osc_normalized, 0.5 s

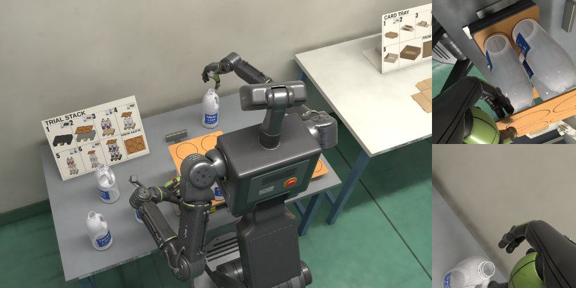R 691 -95 287, 0 0 -100, 94 35 0, 52, tips 15 13 124, 24 80 126, 6 81 125, -9 40 66, -21 39 60. L 217 198 300, 28 -95 12, 5 14 99, 18, tips 15 -28 124, 25 -60 126, 7 -62 125, -10 -43 57, -22 -41 52. Base. Camera -633 485 1684, 56 -26 -79, -38 -92 4

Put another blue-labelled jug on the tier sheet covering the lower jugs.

[-0.010, 0.002, -0.132, 0.000, 0.000, 0.000, -0.06, 0.000, 0.020, 0.001, 0.000, -0.015, 0.000, 0.000, -0.016, 0.000, 0.000, 0.000, 0.000, 0.000, 0.000, 0.000, -0.010, 0.040, 0.000, 0.000, 0.000, 0.000, 0.40, 0.000, -0.012, 0.003, 0.000, 0.000, 0.000, 0.000, 0.000, 0.000, 0.001, 0.003, 0.029, 0.004, 0.005, 0.028, 0.000, 0.000, 0.000]
